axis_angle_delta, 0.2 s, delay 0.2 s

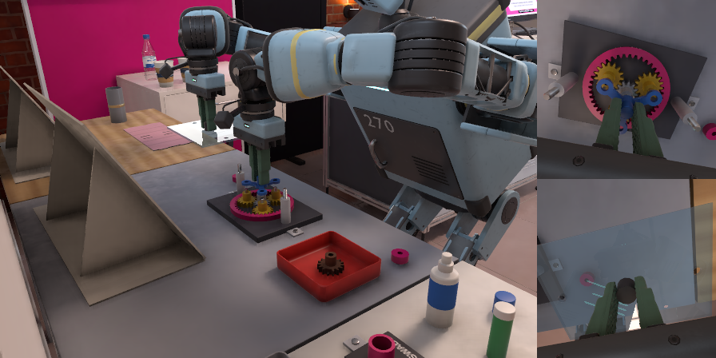R 482 -241 127, 0 0 -100, 2 -100 0, 21. L 494 10 78, 0 0 -100, 3 -100 0, 14. Base. Camera 912 724 413, -48 -79 -38, -84 54 -4

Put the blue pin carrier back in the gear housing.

right position: 0.0 0.0 0.1; gripper: 1.0
left position: 0.1 0.1 -1.1; rotation: 0.05 0.01 1.00 0.4; gripper: 0.6
base: 0.0 0.0 0.0
